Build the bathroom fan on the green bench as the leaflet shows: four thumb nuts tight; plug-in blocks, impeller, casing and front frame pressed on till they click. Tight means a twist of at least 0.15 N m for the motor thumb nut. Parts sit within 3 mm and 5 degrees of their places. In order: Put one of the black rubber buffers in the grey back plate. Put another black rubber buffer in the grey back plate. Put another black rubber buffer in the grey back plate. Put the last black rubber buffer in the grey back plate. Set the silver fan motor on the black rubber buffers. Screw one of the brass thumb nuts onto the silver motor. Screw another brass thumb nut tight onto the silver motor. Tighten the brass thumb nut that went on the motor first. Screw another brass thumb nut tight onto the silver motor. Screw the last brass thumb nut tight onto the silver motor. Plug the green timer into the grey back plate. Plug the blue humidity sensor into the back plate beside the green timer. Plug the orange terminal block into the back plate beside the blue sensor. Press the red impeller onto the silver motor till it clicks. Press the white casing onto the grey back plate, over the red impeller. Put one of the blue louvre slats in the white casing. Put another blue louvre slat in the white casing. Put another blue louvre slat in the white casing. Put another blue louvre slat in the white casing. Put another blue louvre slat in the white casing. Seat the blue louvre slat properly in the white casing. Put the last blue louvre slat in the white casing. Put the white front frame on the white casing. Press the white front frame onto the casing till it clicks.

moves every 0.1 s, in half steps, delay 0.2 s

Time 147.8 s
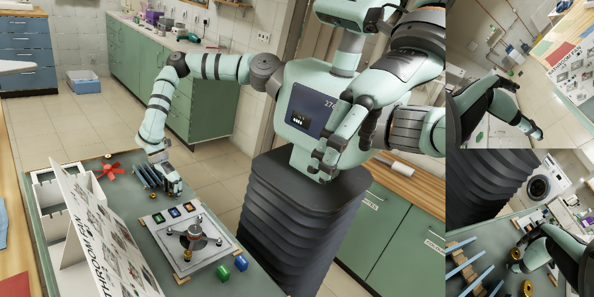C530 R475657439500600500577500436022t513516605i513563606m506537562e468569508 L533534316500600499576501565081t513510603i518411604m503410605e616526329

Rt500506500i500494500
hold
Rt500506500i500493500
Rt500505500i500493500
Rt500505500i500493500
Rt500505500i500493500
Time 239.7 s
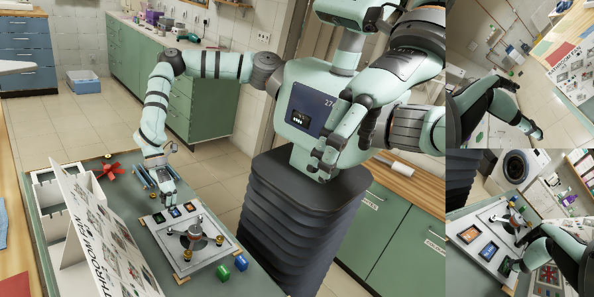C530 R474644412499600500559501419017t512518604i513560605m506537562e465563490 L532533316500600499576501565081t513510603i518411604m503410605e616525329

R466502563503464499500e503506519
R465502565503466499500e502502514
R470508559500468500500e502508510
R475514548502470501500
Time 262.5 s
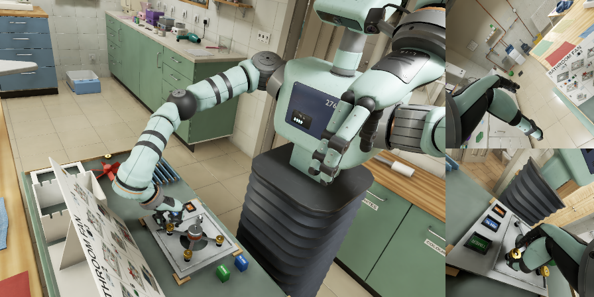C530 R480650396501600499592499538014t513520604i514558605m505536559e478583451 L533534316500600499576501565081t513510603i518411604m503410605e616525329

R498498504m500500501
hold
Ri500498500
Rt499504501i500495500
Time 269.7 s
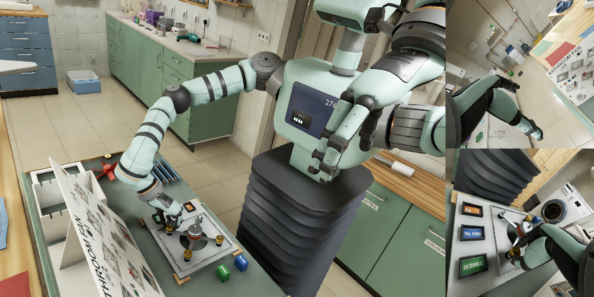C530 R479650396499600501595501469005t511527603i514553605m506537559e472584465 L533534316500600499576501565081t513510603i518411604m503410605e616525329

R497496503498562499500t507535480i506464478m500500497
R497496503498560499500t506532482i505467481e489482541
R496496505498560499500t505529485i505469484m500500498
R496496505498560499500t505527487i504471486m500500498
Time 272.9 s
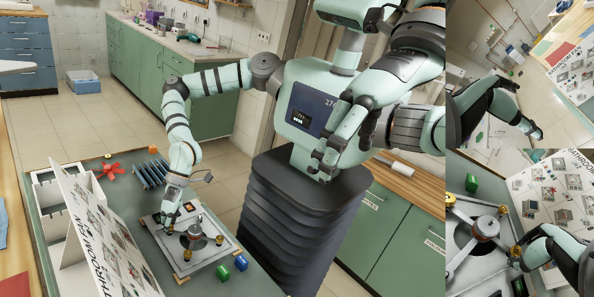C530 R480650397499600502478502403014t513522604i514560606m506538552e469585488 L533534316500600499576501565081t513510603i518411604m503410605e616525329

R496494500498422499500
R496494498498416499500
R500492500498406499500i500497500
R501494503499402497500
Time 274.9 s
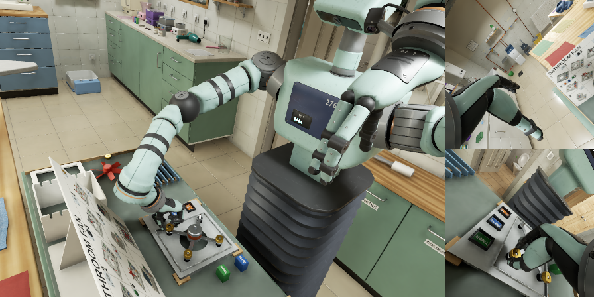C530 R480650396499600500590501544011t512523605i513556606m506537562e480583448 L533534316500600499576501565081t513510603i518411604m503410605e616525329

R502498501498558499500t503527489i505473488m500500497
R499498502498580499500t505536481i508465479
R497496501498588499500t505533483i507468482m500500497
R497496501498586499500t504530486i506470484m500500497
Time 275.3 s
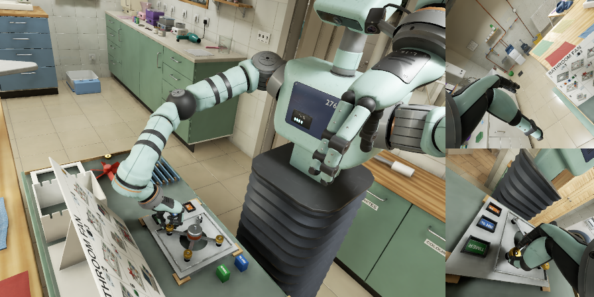C530 R480650396499600500599501513006t513526604i513552605m506537560e477583454 L533534316500600499576501565081t513510603i518411604m503410605e616525329

R497496501498580499500t503526489i505473487
R497496503500574500500t502522492i504477490m500500497
R497496503499568502500t501516494i503482493
R497498503497562501500t501511497i501487496m500500497
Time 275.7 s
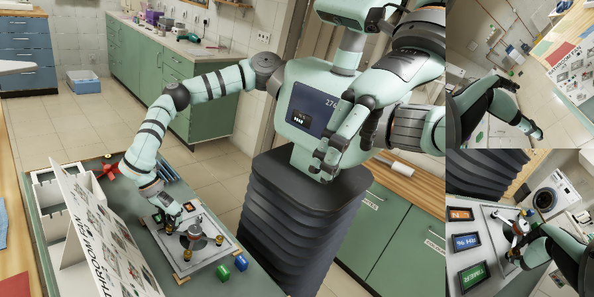C530 R480650396500600501588501452006t513526604i514553605m506537557e471585470 L533534316500600499576501565081t513510603i518411604m503410605e616525329

R496498505498558499500t501507498i500490497
R496496505498558499500m500500498e489476530
R496498505499560502500m500501498
R498498505499558502500t500510497i502486495
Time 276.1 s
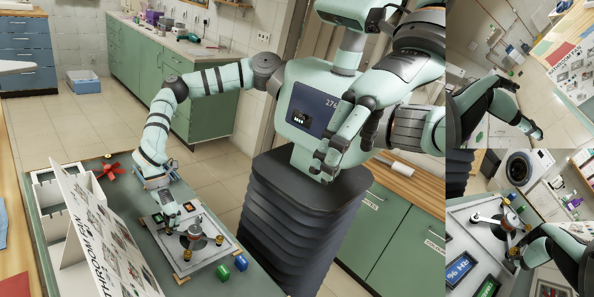C530 R479650396500600501561501421007t513526604i513554606m506537554e469583481 L533534316500600499576501565081t513510603i518411604m503410605e616525329

R497498507500558500500t500514495i503481493
R497498507500558500500t500518494i503478491e501504518
R499498508499558502500t501521492i504474489
R497498507499560502500t501522491i504473488
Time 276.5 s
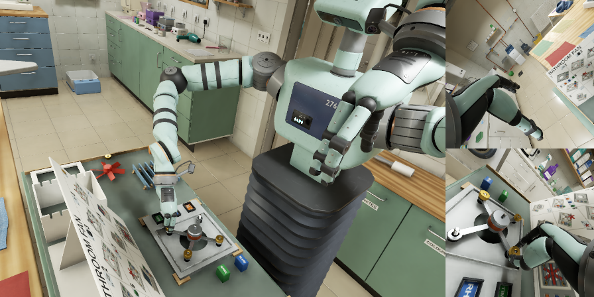C530 R479650396500600501516501401007t514527604i514554606m506538552e467577485 L533534315500600500576501565081t513510603i518411604m503410605e616525329

R497498507499560502500t501520492i505474489
R497498507499560502500t500519493i504476490
R497498507499562502500t500517493i503477490
R499498508501568503500t500516494i503478491
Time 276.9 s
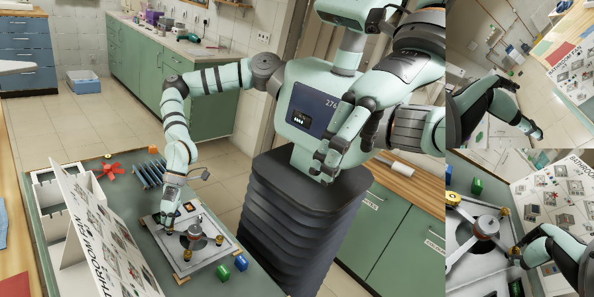C530 R479650396500600500472500404006t514528604i513554606m506538552e469584488 L533534315500600500576501565081t513510603i518411604m503410605e616525329

R499498506501574503500
R501498507501580503500t503520492i499473488
R502498505501586503500t505528486i498467481e530548446
R503498503501574503500t507532483i500463477
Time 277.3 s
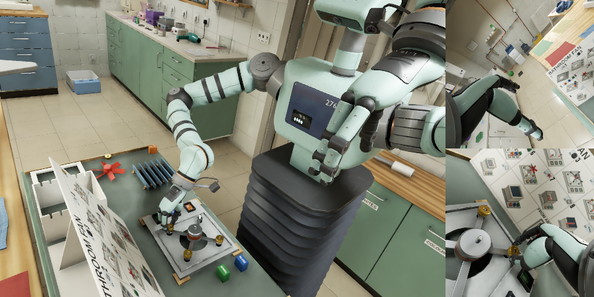C530 R479650397500600500427500431005t511528604i522553606m506538552e473593485 L533534316500600499576501565081t513510603i518411604m503410605e616525329

R502496505501540503500t505530485i504467481
Rt504525489i504471486
Rt504519492i503477490
Rt501514495i502483494
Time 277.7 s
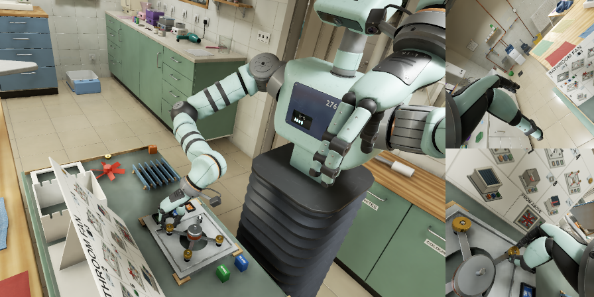C530 R480650396500600499406500466006t513527604i514553605m506538552e478602476 L533534315500600500576501565081t513510603i518411604m503410605e616525329

R500498504502498501500t500508498i501490497
R501498503502490501500t498502500i500498500
R501498503500472500500t498500500i501500500
R501498503500438500500t499499500i501501500
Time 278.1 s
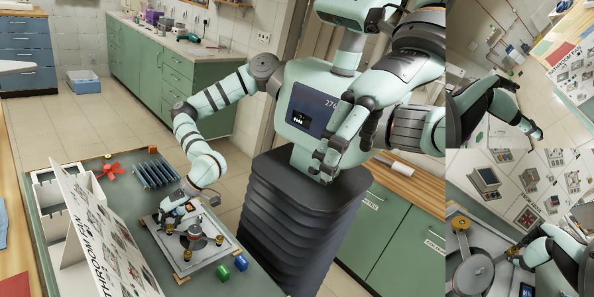C530 R480650396500600500406500466007t516526604i513554606m506538552e478602476 L533534316500600499576501565081t513510603i518411604m503410605e616525329

R501498503502412501500t499498499i500501499e466446548
R501498503500402500500t499498499i500501499
R501498503501402498500t499495500i500503499m500499503
R501498503501400498500m500499505
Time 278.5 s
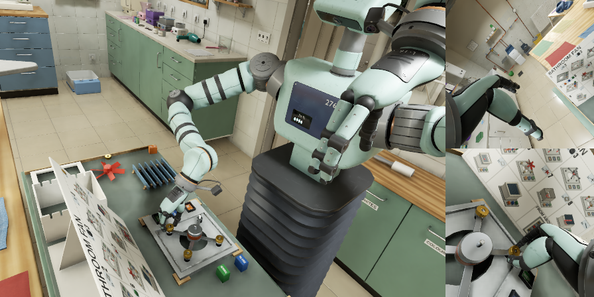C530 R480650397499600501434500425011t515524604i513558606m506538552e473595483 L533534316500600499576501565081t513510603i518411604m503410605e616525329

R501496503499404497500t499497501m499500506
R499496502499412497500t499499500m499500505e478420475
R497496501500420500500m500500505
R494494499500418500500t499500500i499499500e499490473
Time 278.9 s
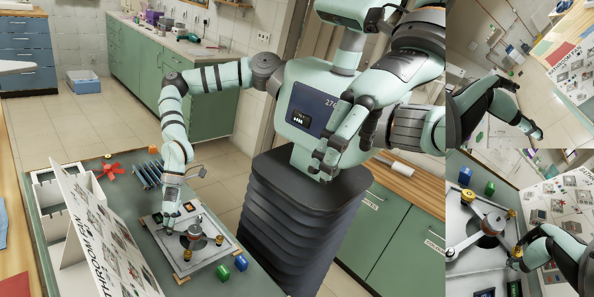C530 R480650397499600501501501400016t514520604i513561605m505537558e468581488 L533534316500600499576501565081t513510603i518411604m503410605e616525329

R498494499501410498500i499498500m500500502
R504496500499404497500
R504496502499402497500
R504496502501402498500
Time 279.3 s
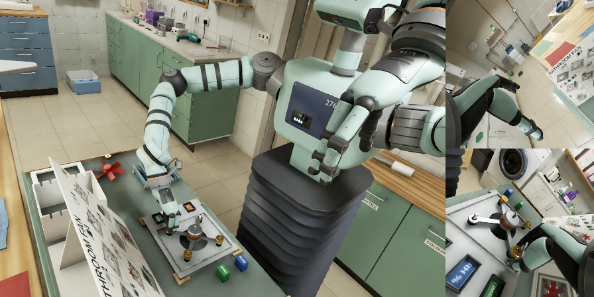C530 R479650397498600501553502415016t513520604i512560605m505537562e467577482 L533534316500600499576501565081t513510603i518411604m503410605e616525329

R504496500503402499500
R503496499502402501500
R502498501502402501500e537494401
R501496503501410503500
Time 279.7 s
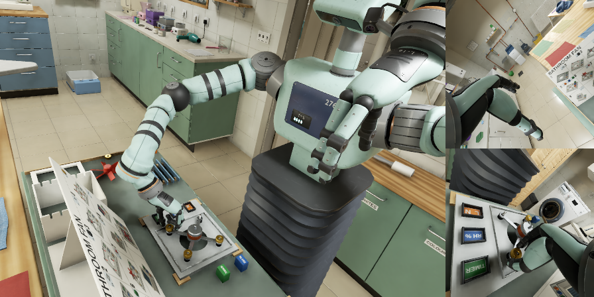C530 R480650397500600499598500482015t513520604i512559605m505537562e471583467 L533534316500600499576501565081t513510603i518411604m503410605e616525329

R501496503503424503500
R501496503503452503500
hold
R500496504501496503500
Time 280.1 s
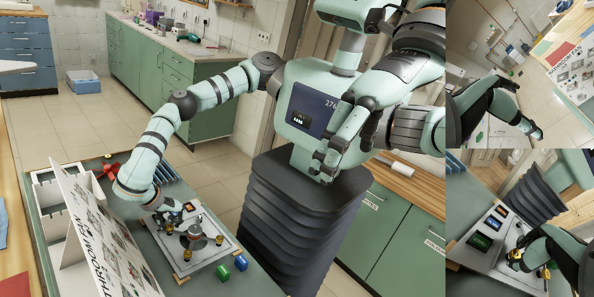C530 R480650396501600499592500538015t513520604i512559605m505537562e478582451 L533534315500600499576501565081t513510603i518411604m503410605e616525329

R500498504
hold
hold
R501498503500502500500t500504500i500497500
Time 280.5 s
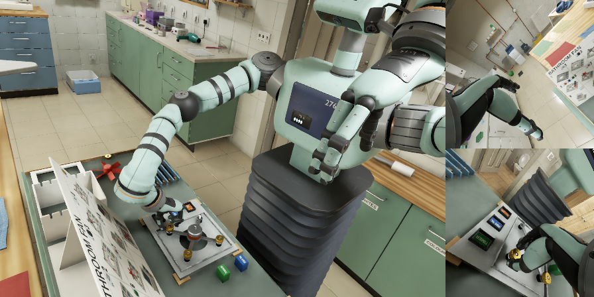C530 R480650396500600500589500546015t513520604i512559605m505537562e480582449 L533534316500600499576501565081t513510603i518411604m503410605e616525329

R502496501500506500500t500505500i500496500
R502496501500512500500i500496500
R501498503500524500500t500504500i500496500e496512514
R501498503500550500500t500504499i501497499
R499496502498576499500t502518494i503484494m500500499
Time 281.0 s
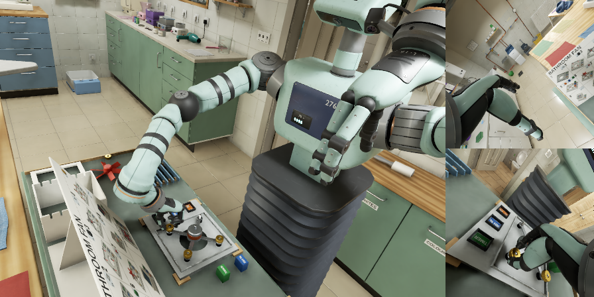C530 R480650396500600500591500541010t513523605i513556605m505537562e479582449 L533534316500600499576501565081t513510603i518411604m503410605e616525329

R499496502498588499500t504532485i506470485m500500497
R499496502498588499500t506539477i507464477
R497496503498582499500m500500497
R497496503498576499500t507538477i508464477m500500497
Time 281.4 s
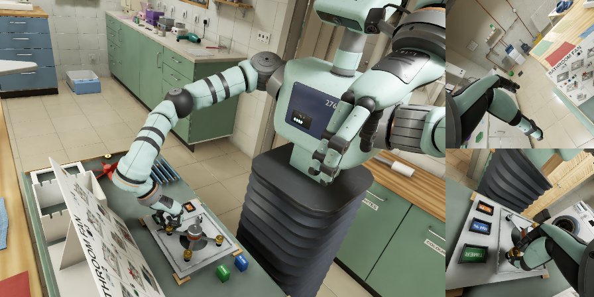C530 R480650396499600500600501501007t512526604i513553604m505537561e474585461 L533534316500600500576501565081t513510603i518411604m503410605e616525329

R497496503498568499500t507537478
R497496503498562499500t507535480i507465479m500500497e487486549
R497496503499560502500t506532483i506468483
R497496503499560502500t504528486i505472486m500500498
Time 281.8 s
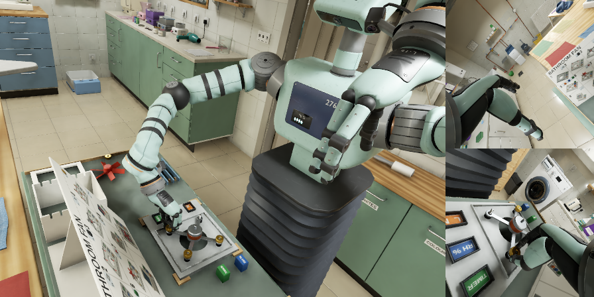C530 R479650396500600500580500440005t512527604i513553604m505537557e470585476 L533534316500600499576501565081t513510603i518411604m503410605e616525329

R498496505498560499500t503525489i504475488m500500498
R498496505498558499500t502522491i504477490
R498498505500558500500t502520492i503478491m500501498
R497498507499558502500t502522491i503476489
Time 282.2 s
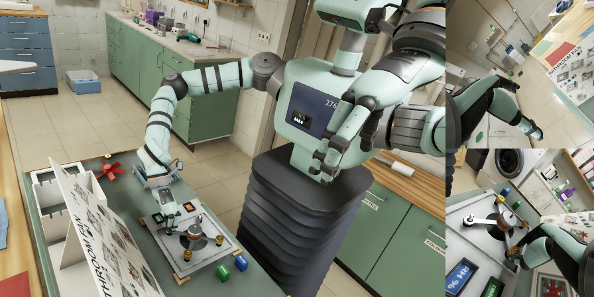C530 R479650396499600501550501413005t514527604i514554605m505537555e468580484 L533534316500600499576501565081t513510603i518411604m503410605e616525329

R499498508499560502500e505518518
R499498506500560500500t501524490i505473488e510538517
R499498506500558500500t503530485i504467482
R499496508499560502500t505533482i505464479
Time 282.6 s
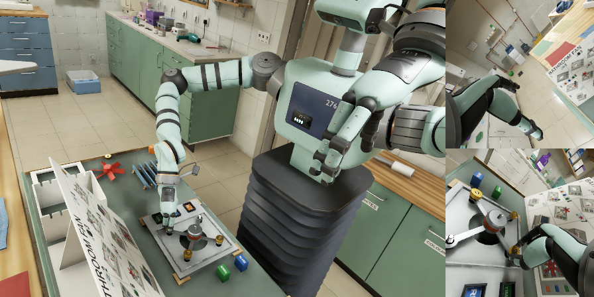C530 R479650396500600500503500400006t514528604i516554605m505538552e467579487 L533534315500600500576501565081t513510603i518411604m503410605e616525329

R497496507499562502500t504531483i507466481
R499498506499566502500t501529486i506469484
R499496506501572503500t499526487i506471485
R502498505501578503500t497525489i505472487
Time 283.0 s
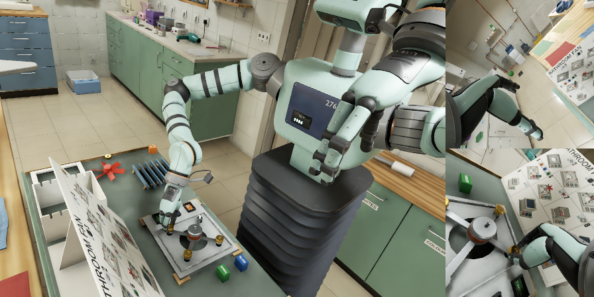C530 R479650396501600500459500409005t517528604i513554605m505538552e470588488 L533534315500600499576501565081t513510603i518411604m503410605e616525329

R503498503499582502500t497523490i505474489
R501496503499580502500t496521491i504475489e535544445
R500496504501552503500t497521491i504477490
Rt498519492i504479491
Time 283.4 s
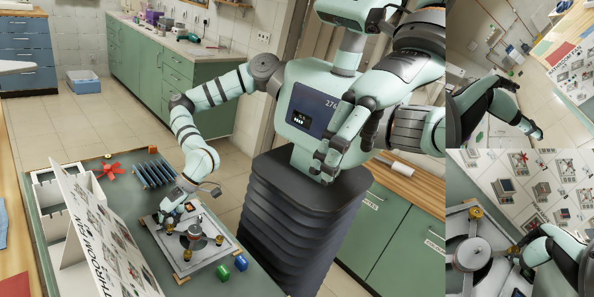C530 R480650397500600500415500447006t516528604i513554605m505538552e476599481 L533534316500600499576501565081t513510603i518411604m503410605e616525329

R500498504i502480492
Rt500522491i500476489
R500496504500498500500t502520492i498477489
R500498504500492500500t501507498i501492498
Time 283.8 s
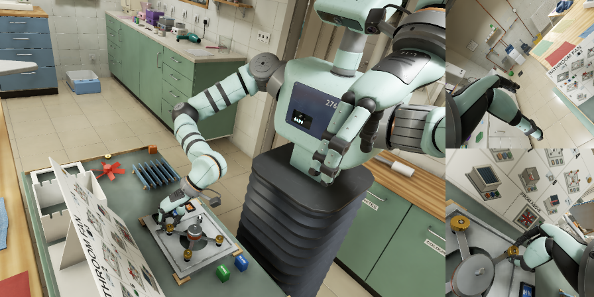C530 R480650397499600500405499468006t512527604i518553605m505538552e479603476 L533534315500600499576501565081t513510603i518411604m503410605e616525329

R501498503500480500500t501499500i501500500
R502498501501448498500t501499500i501502500
R501498503501418498500t500498500i501501500
R501498503500402500500t500498500i501501500e463440554
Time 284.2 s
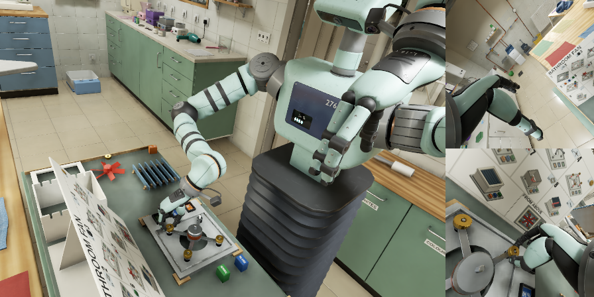C530 R480650397499600500408499461007t512526604i518554605m505538552e478602477 L533534316500600499576501565081t513510603i518411604m503410605e616525329

R501496503498400499500t500497500i500501500
R501496503499400497500
R503496503501400498500
R501496503499408497500e476422485
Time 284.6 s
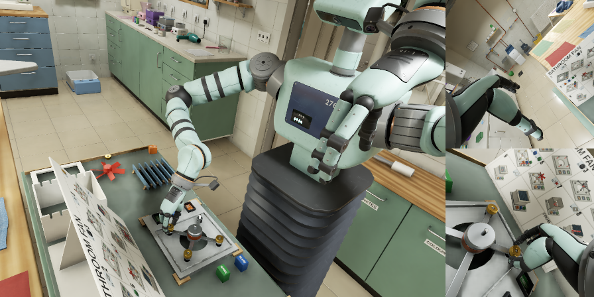C530 R480650397499600501452500413011t513524604i520557606m505538552e471590487 L533534316500600499576501565081t513510603i518411604m503410605e616525329

R497494501499416497500
R496494500498418499500
R498494499498414499500
R503494499499406497500
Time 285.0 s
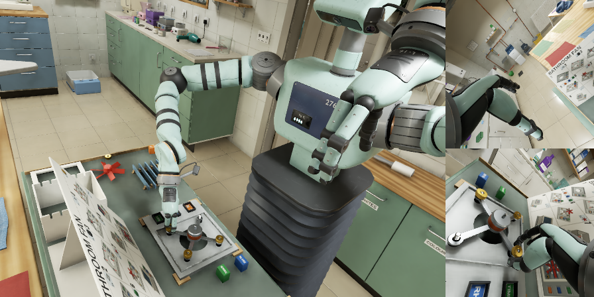C530 R480651397499600501511502401013t513522604i519558606m505538552e466575485 L533534316500600499576501565081t513510603i518411604m503410605e616525329

R502494501499404497500
R502494501501402498500t500499500i499499500m500500502
R502496501501400498500t500498500i497500500m500499505
R503496499500402500500
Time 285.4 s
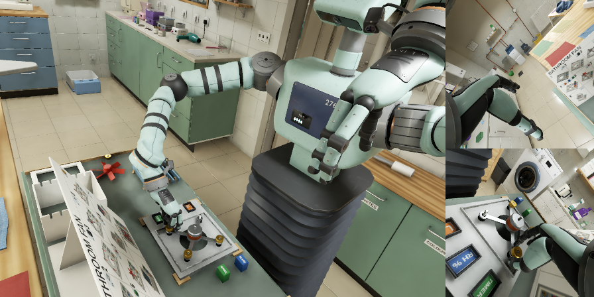C530 R479650397499600500577501436013t513522604i519558606m505538552e468581477 L533534316500600499576501565081t513510603i518411604m503410605e616525329

R503496499501402503500i496501500m500500505
R502496501501408503500t500499501m500500505
R502496501502422501500i497501500m500500504
R501496503502444501500m500500503
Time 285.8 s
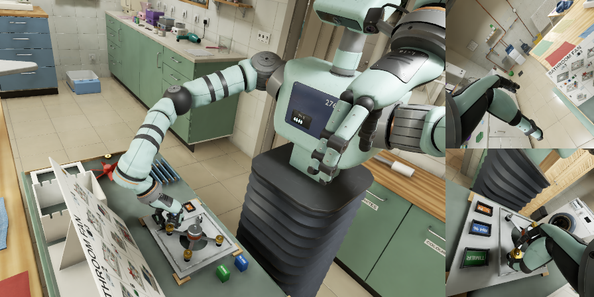C530 R480650397500600499600500496014t512521604i517558606m505537557e474583459 L533534316500600499576501565081t513510603i518411604m503410605e616525329

R501496503501474503500
R500498504501492503500
hold
hold
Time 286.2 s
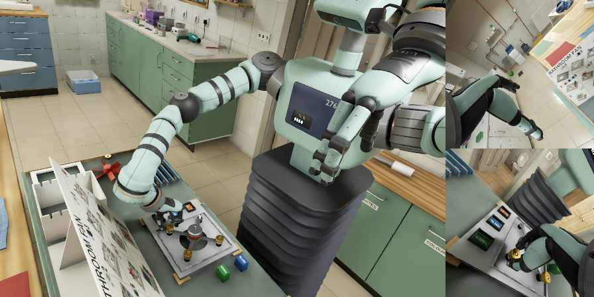C530 R480650396501600500590500545015t512520605i513559606m505537562e480583449 L533534315500600499576501565081t513510603i518411604m503410605e616525329

R500496500500502500500t501506500i500494500
R501496498500506500500
R502496501499512502500t500502499i500498499
R501498503499524502500t501512496i502489496m500500499e490494513
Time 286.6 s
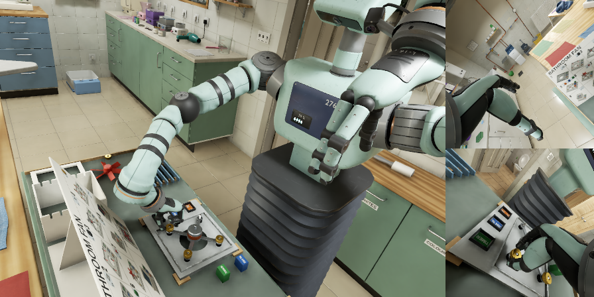C530 R479650396500600500589500545014t513521605i513558606m505537562e480583448 L533534316500600499576501565081t513510603i518411604m503410605e616525329

R501498503500552500500t502524490i504477490m500500497
R500496500500576500500t504535482i506467482
R500496500498586499500t506539478i508463477m500500497
R497496501498588499500i508463476m500500497
